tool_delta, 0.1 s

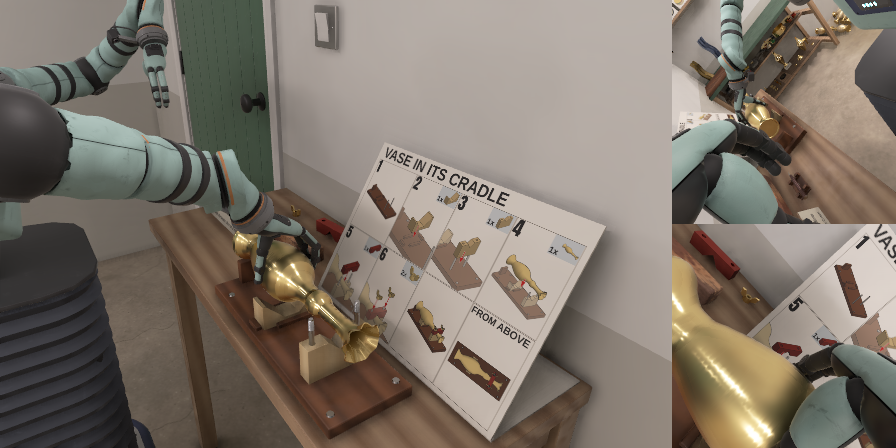R -83 410 683, 0 100 1, 84 -1 55, 79, tips 11 -8 104, 18 84 106, 3 83 106. L -386 220 1080, 0 100 0, -44 0 90, 55, tips 13 -5 105, 18 -72 105, 3 -73 105. Base. Camera 522, 0 44 90, 100 0 0

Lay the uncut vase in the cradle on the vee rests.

R500500503500500500485t502532502i499481502m500484500 L500500500500500500500t500500500i500500500m500500500 B500500500
